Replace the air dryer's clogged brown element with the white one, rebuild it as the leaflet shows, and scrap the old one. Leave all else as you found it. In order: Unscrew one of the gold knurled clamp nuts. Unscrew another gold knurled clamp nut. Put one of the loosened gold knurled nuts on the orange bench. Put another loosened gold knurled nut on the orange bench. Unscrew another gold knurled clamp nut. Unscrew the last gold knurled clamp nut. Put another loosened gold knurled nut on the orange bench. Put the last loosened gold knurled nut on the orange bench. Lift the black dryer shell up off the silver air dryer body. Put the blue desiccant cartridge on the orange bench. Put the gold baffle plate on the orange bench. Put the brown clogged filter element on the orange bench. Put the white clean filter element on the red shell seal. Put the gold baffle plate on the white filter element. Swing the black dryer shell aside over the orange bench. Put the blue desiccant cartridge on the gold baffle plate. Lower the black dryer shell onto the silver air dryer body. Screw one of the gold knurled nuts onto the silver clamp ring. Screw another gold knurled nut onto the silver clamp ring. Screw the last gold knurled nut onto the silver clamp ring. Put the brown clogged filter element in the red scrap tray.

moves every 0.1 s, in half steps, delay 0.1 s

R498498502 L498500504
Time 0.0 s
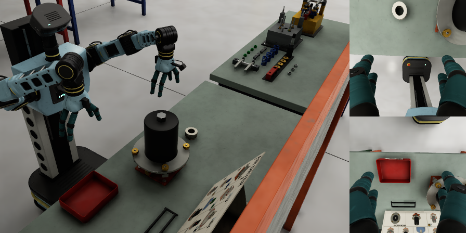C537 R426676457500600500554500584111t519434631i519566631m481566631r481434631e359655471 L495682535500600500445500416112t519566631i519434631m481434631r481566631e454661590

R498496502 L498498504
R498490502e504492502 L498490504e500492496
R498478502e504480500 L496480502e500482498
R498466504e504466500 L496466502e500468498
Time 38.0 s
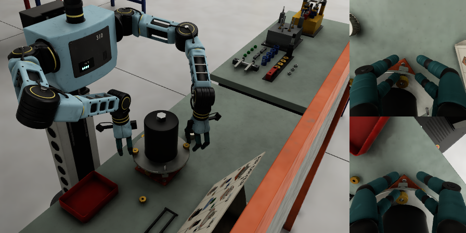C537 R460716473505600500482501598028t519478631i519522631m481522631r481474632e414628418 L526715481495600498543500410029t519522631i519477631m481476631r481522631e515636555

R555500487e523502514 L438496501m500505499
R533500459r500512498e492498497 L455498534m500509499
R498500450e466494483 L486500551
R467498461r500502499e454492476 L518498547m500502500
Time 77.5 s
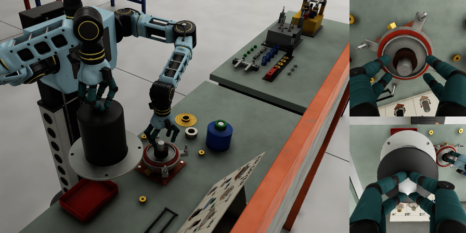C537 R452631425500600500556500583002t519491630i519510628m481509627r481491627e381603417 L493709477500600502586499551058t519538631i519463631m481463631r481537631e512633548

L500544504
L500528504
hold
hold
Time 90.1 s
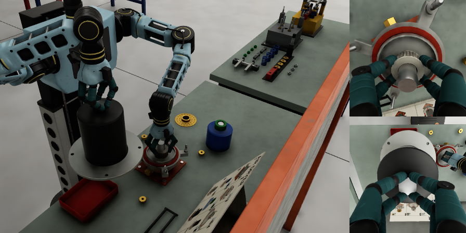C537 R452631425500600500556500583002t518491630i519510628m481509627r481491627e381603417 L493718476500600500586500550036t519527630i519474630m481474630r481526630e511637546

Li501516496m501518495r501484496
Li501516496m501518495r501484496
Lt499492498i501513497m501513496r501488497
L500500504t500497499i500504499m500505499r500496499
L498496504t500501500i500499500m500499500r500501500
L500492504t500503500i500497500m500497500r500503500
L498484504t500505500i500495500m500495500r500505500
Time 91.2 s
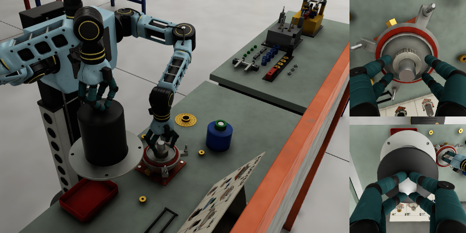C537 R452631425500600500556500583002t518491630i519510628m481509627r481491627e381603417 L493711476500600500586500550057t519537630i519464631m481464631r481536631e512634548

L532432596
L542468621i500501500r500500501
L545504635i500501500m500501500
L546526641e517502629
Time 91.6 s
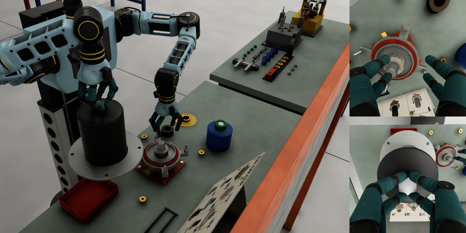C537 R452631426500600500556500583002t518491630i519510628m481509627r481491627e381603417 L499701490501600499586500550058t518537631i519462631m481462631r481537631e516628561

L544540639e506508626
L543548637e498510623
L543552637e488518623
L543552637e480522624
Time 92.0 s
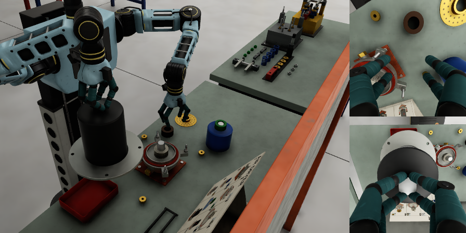C537 R452631426500600500556500583002t518491630i519510628m481509627r481491627e381603417 L506707511500600499586500550058t518537631i519463631m481463631r481537631e518629582

L544554639e470524625
L543550637e460522620
L546548639e451516616
L545544635
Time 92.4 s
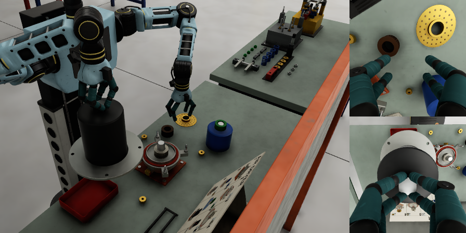C537 R452631426500600500556500583002t518491630i519510628m481509627r481491627e381603417 L513716532500600499586500550058t518537631i519463631m481463631r481537631e514632602

L540542623
L533538604
L520528573
hold
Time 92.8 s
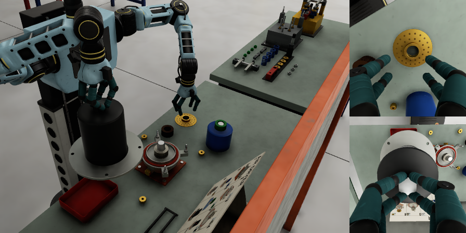C537 R452631426500600500556500583002t518491630i519510628m481509627r481491627e381603417 L520722551500600499586500550058t518537631i519463631m481463631r481537631e505634618

hold
L500500506
hold
hold
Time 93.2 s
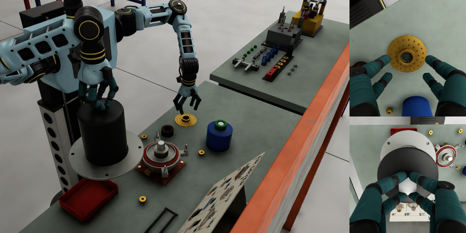C537 R452631426500600500556500583002t518491630i519510628m481509627r481491627e381603417 L521724554500600500586500550058t518537631i519463631m481463631r481537631e503635621

hold
hold
hold
L498500500
hold
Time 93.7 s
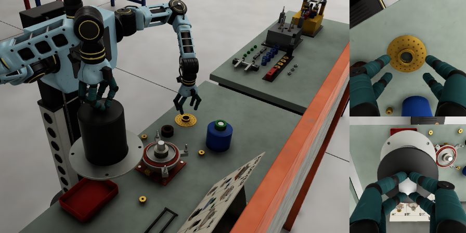C537 R452631426500600500556500583002t518491630i519510628m481509627r481491627e381603417 L521724554500600500586500550058t518537631i519463631m481463631r481537631e503635621

hold
hold
L498522500t500495500i500505500m500505500r500495500
L498546496
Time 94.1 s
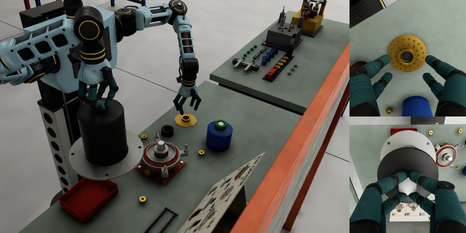C537 R452631426500600500556500583002t518491630i519510628m481509627r481491627e381603417 L521724553500600500586500550058t518537631i519463631m481463631r481537631e503635621

L496560496t500495500i500505500
L496558498t500499500i500501500m500501500r500499500
L496548502t500493499i500510498m500510498r500490498
L498538504t500497500i500503500m500503500r500497500
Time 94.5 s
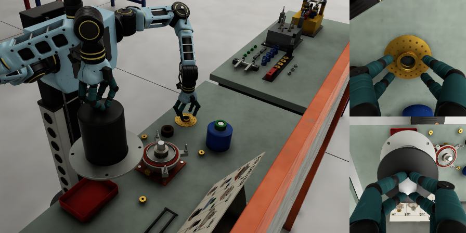C537 R452631426500600500556500583002t518491630i519510628m481509627r481491627e381603417 L521733553500600500586500550048t518532631i519468631m481467631r481533631e506637617

L496524504t500490498i500514497m500514497r500486497
Lt500501500i500498500m500499500r500502500
L498504502
Li500494501m500494501r500506501
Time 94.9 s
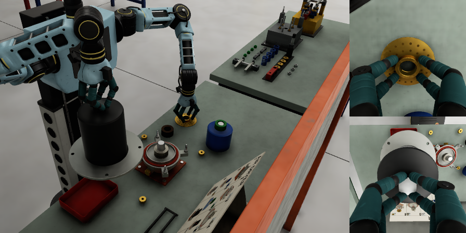C537 R452631426500600500556500583002t518491630i519510628m481509627r481491627e381603417 L520737553500600500586500550035t518526630i519475630m481475630r481525630e507638615

Li500497501
hold
Lt500495500i500505500m500506500r500495500
Lt500489500i500512500m500512500r500488500
Lt500489500i500512500
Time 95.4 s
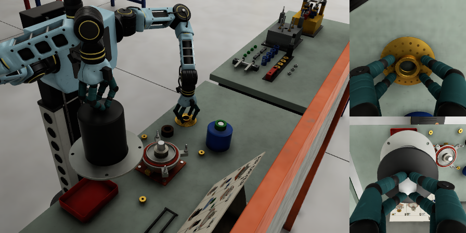C537 R452631426500600500556500583002t518491630i519510628m481509627r481491627e381603417 L521737553500600500586500550041t518529631i519471631m481471631r481529631e507638615

Lt500497500i500502500m500502500r500498500
Lt500495498i500509497m500509497r500492497
Lt500488495i500520492m500519492r500481492
Lt500485494i500524490m500523490r500477490
Li500522491r500479491
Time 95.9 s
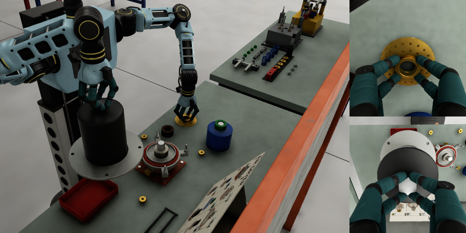C537 R452631426500600500556500583002t518491630i519510628m481509627r481491627e381603417 L521737553500600500586500550024t518520630i519480630m481481630r481519630e507638615

Li500521491
Lr500480492
Lt500488496
L498494502
L496488498
L491470483
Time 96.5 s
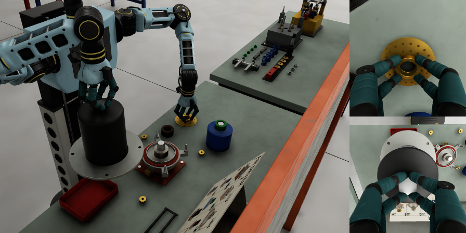C537 R452631426500600500556500583002t518491630i519510628m481509627r481491627e381603417 L521737553500600500586500550022t519519630i519481630m481482630r481519630e507638615

L483454461
L472440434
L465436413
L457432397t499487495i500522490m500521491r500478491
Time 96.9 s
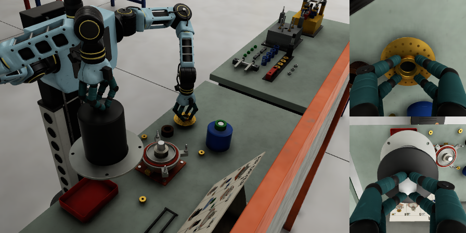C537 R452631426500600500556500583002t518491630i519510628m481509627r481491627e381603417 L518730546500600500586500550021t519519630i519481630m481482630r481519630e508637613

L457432389t499485494i500525488m500525489r500475489
L456434385t499483493i500528486m500528486r500472486
L458436385t499482492i500530484m500529485r500471485
L458434385
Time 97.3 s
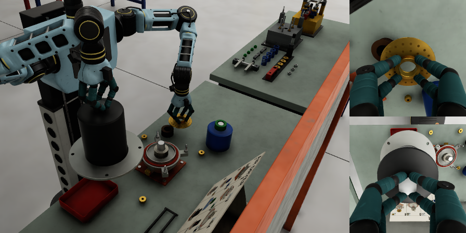C537 R452631426500600500556500583002t518491630i519510628m481509627r481491627e381603417 L512720528500600500586499550021t519519629i519482630m481482630r481518630e514636601

L456434385i501529485e523478390
L455430387
L455430389
L453432388
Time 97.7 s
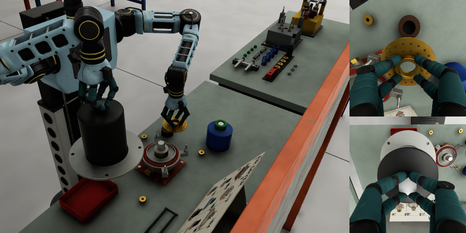C537 R452631426500600500556500583002t518491630i519510628m481509627r481491627e381603417 L506710510500600501586499550020t519518629i519482630m481482630r481518630e518633584

L452440384
L452452380
L456466379
L459480391
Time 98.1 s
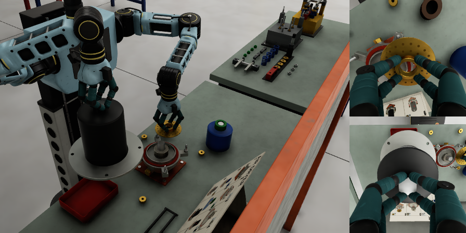C537 R452631425500600500556500583002t518491630i519510628m481509627r481491627e381603417 L499701491500600501586499550020t519518629i519482630m481482630r481518630e518630566

L466492406
L477496440
hold
hold
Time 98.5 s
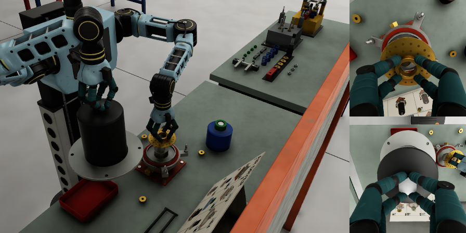C537 R452631425500600500556500583002t518491630i519510628m481509627r481491627e381603417 L494700476500600501586499550020t519518629i519482630m481482630r481518630e513631550

hold
hold
Lt499483493i501529485m501529485r501471485
Li501529485m501529485r501471485
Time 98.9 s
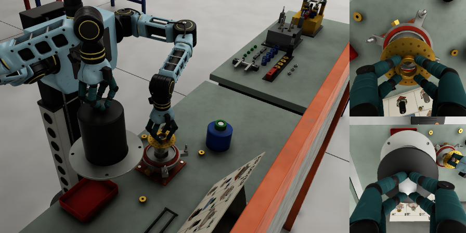C537 R452631426500600500556500583002t518491630i519510628m481509627r481491627e381603417 L493700475500600500586500550020t519518629i519482630m481482630r481518630e512631549

Li501529485m501529485r501471485
Li501529485m501528485r501471485
L500498506i501529485m501528485r501471485
Li501529485m501528485r501471485
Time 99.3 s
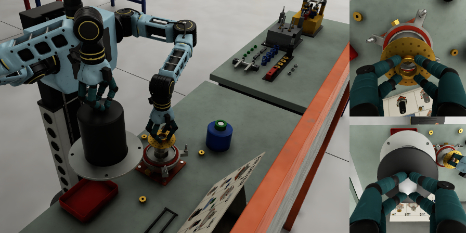C537 R452631425500600500556500583002t518491630i519510628m481509627r481491627e381603417 L493700475500600500586500550020t520518629i519482630m481483630r481518630e513631549

Li502529485m502528485r502471485
Li502529485m502528485r502471485
Li502529485m502529485r502471485
Li502529485m502529485r502471485
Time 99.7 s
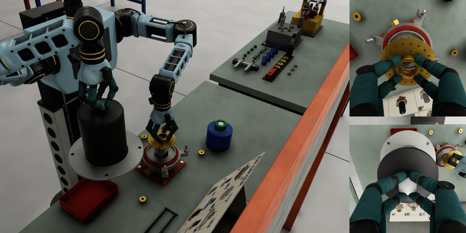C537 R452631425500600500556500583002t518491630i519510628m481509627r481491627e381603417 L494700476500600500586500550020t520518629i519482630m481483630r481518630e513631549

Li502529485m502529485r502471485
L497502506i502529485m502528485r502471485
L495510508i502529485m502528485r502471485
L495520508i502529485m502528485r502471485
L495522506i502529485m502529485r502471485
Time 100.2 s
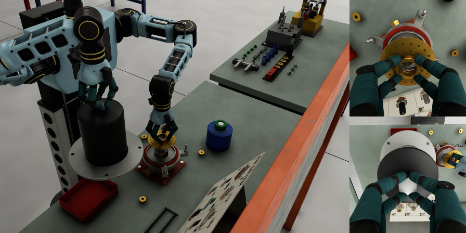C537 R452631425500600500556500583002t518491630i519510628m481509627r481491627e381603417 L493702476500600500586500550020t520518629i519482630m481483630r481518630e513631549

L496524504i502529485m502529485r502471485
L498526504i502529485m502529485r502471485
L498532504i502529485m502529485r502471485
L497542506i502529485m502528485r502471485
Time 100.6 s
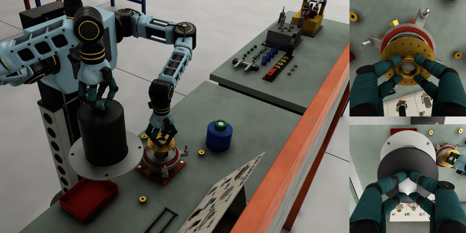C537 R452631425500600500556500583002t518491630i519510628m481509627r481491627e381603417 L493706476500600500586500550020t520518629i519482630m481483630r481518630e512634549

L497540506i502529485m502529485r502471485
Lt498483494i502529485m502529485r502471485
Li502529485m502529485r502471485
Li502529485m502529485r502471485
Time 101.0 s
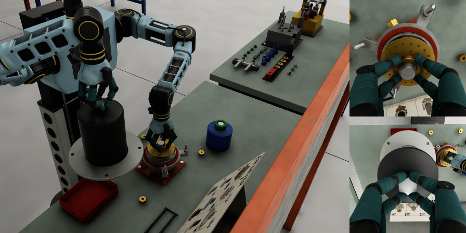C537 R452631425500600500556500583002t518491630i519510628m481509627r481491627e381603417 L493712476500600500586500550020t519518629i519482630m481483630r481518630e512637548

Li502529485m502529485r502471485
Li503529485m503529485r503471485
Li503529485m503529485r503471485
L499498506t499491497i501516494m501515494r501484494
L498496504t500499500i500499500m500499500r500501500
L496494504t500502500i500498500m500498500r500502500
L496492504t500504500i500496500m500496500r500504500
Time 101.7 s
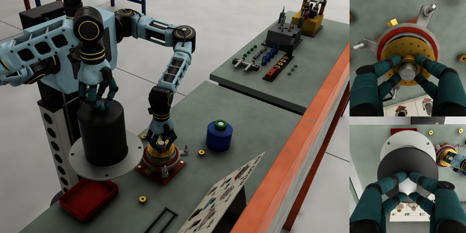C537 R452631425500600500556500583002t518491630i519510628m481509627r481491627e381603417 L493712476500600500586500550023t519519630i519480630m481481630r481520630e512637548

L505476510t500511500i500490500m500489500r500510500
L520452518t499526500i500474500m500474500r500525500e509470517
L547438534t499535500i500466500m500464500r500537499
L578438550t499535501i500463500m500463500r500538500
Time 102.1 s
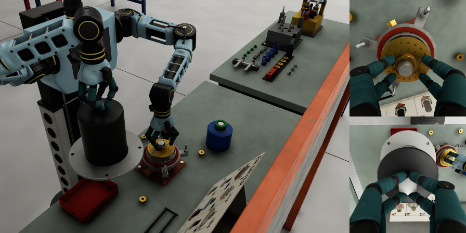C537 R452631425500600500556500583002t518491630i519510628m481509627r481491627e381603417 L494708477500600500586500550055t519537631i519465631m481465631r481534631e513635549

L606456563t500523500r500526500
L623476574r500513500
L631496577m500495500
L633504579
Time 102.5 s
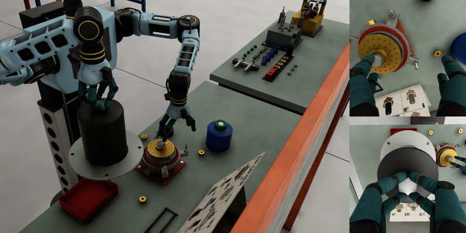C537 R452631426500600500556500583002t518491630i519510628m481509627r481491627e381603417 L511701486500600500586500550112t519566631i519435631m481435631r481566631e516631560

L629508580
L629508580
L627508580
L629506580
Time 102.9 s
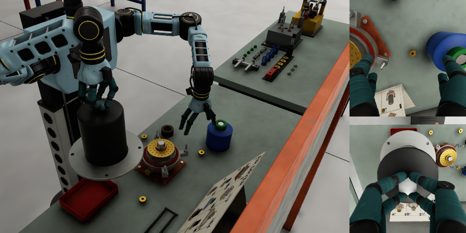C537 R452631425500600500556500583002t518491630i519510628m481509627r481492627e381603417 L531703498500600500586500550112t519566631i519434631m481434631r481566631e518632572

L623506574
L610506567
L585506553
L549504534
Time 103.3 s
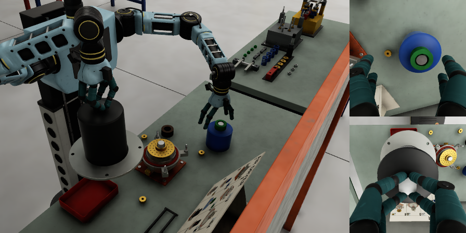C537 R452631426500600500556500583002t518491630i519510628m481509627r481492627e381603417 L551704509499600500586501550112t519566631i519434631m481434631r481566631e519633578

L522500518
hold
hold
L498498504500498500500
hold
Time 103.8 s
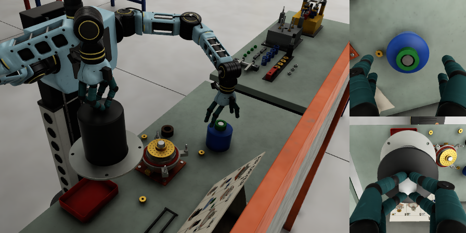C537 R452631426500600500556500583002t518491630i519510628m481509627r481492627e381603417 L555704512500600500586500550112t519566631i519434631m481434631r481566631e519634578

hold
hold
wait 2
L496498502
hold
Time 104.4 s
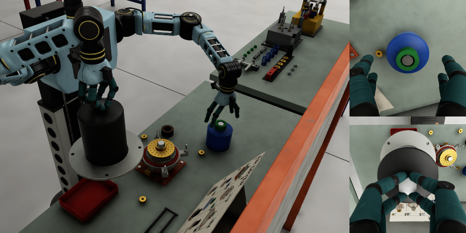C537 R452631426500600500556500583002t518491630i519510628m481509627r481492627e381603417 L555705512500600500586500551112t519566631i519434631m481434631r481566631e519634578

hold
hold
L497520506
L495542508
L495566508
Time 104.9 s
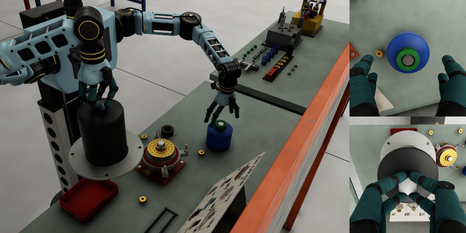C537 R452631426500600500556500583002t518491630i519510628m481509627r481492627e381603417 L555705511500600500586500551112t519566631i519434631m481434631r481566631e519634578

L495578506
L496574504e496528480
L496564504
L498548504
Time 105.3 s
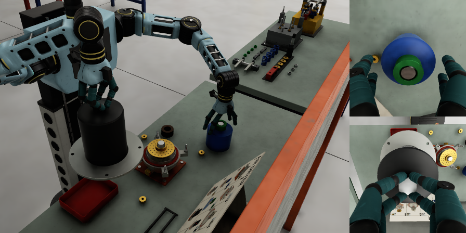C537 R452631426500600500556500583002t518491630i519510628m481509627r481492627e381603417 L554716512499600501586500551112t519566631i519434631m481434631r481566631e518639577

L499536506500500498500
L498520504
L498510504
hold
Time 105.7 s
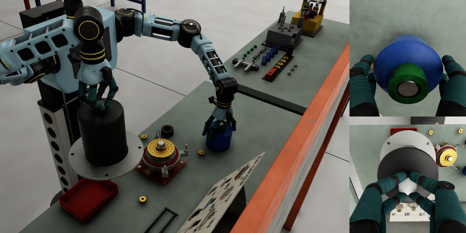C537 R452631426500600500556500583002t518491630i519510628m481509627r481492627e381603417 L555723512500600501586500551112t519566631i519434631m481434631r481566631e518641575

hold
hold
Lt500494500i500507500m500506500r500494500
Lt500487500i500513500m500512500r500488500
Lt500488500i500513500r500493500
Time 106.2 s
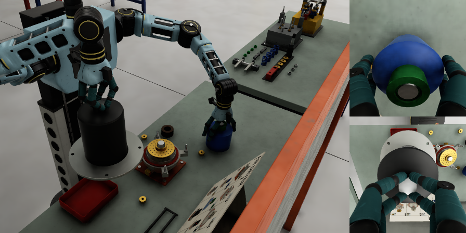C537 R452631426500600500556500583002t518491630i519510628m481509627r481492627e381603417 L555724512500600501586500551112t519565631i519435631m481435631r481566631e518641575

Lt500495500i500503500m500503500r500499500
Lt500483503i500530503m500529504r500470504
Lt500462501i500560494m500560495r500438495
Lt500446493i500579476m500579477r500418477
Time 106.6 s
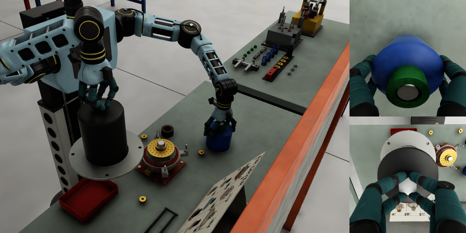C537 R452631426500600500556500583003t518491630i519510628m481509627r481492627e381603417 L555724512500600501586500551099t519557631i519442630m481442631r481560631e518641575

Lm500578477r500420477
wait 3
L498492504
L496484502
L481462494
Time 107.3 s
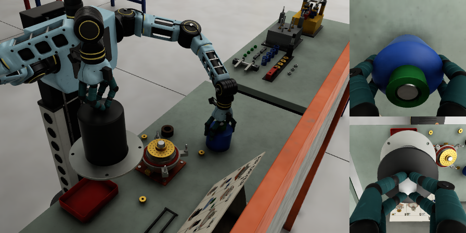C537 R452631426500600500556500583002t518491630i519510628m481509627r481492627e381603417 L555724512500600501586500551094t519554631i519444631m481444632r481557632e518641575

L462436483
L437414467
L418398457
L406394452
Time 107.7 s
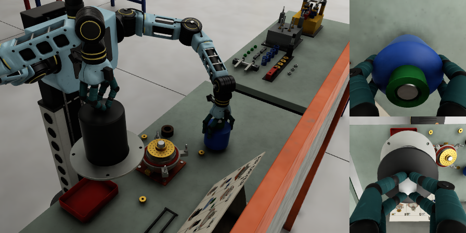C537 R453631426500600500556500583003t518491630i519510628m481509627r481492627e381603417 L551718510500600501586500551094t519554631i519444631m481444632r481557632e518638576

L404394450
L402398450
L399404448
L393414445
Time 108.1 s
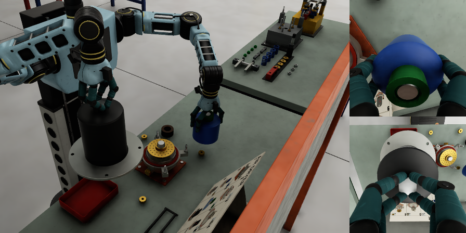C537 R452631425500600500556500583003t518491630i519510628m481509627r481492627e381603417 L536703502501600501586499551094t520554631i519444631m481444632r481557632e519632576

L385426441e493470444
L380444438e491476435
L376456434e486478425
L376468432e481484417
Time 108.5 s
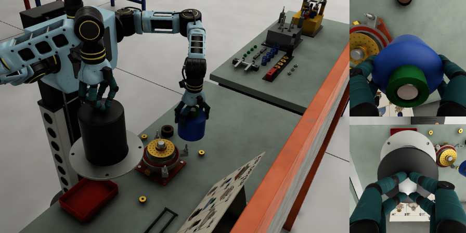C537 R452631426500600500556500583003t518491630i519510628m481509627r481492627e381603417 L520692492501600501586499551094t520554631i519444631m481444632r481557632e518627569

L380474432e477490416
L389476439e473488418
L404478450
L433482469
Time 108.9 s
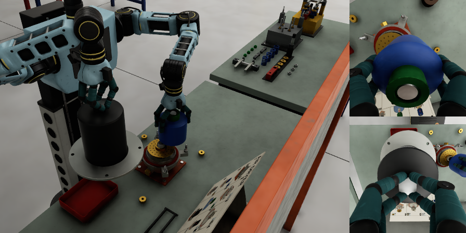C537 R452631425500600500556500583003t518491630i519510628m481509627r481492627e381603417 L501688480501600501586499551094t520554631i519444631m481444632r481557632e515624556

hold
hold
hold
hold
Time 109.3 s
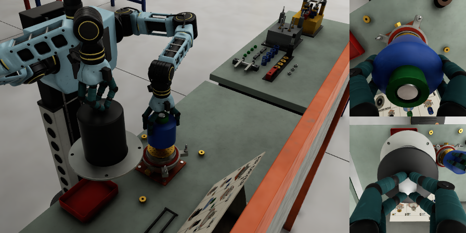C537 R452631425500600500556500583003t518491630i519510628m481509627r481492627e381603417 L493687476500600501586499551094t520554631i519444631m481444632r481557632e512623550

hold
hold
L496498504
L498508504i501577476m501577477r501422478
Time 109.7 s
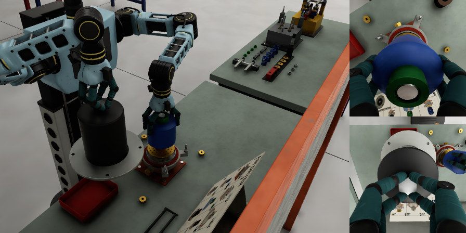C537 R452631425500600500556500583003t518491630i519510628m481509627r481492627e381603417 L493687476500600501586500551094t520554631i519444631m481444632r481557632e512624550

L499514506
L499516506i501578476m501577477r501422478
L499514506i501578476m501577477r501422478
L499512506i501578475m501577477r501422477
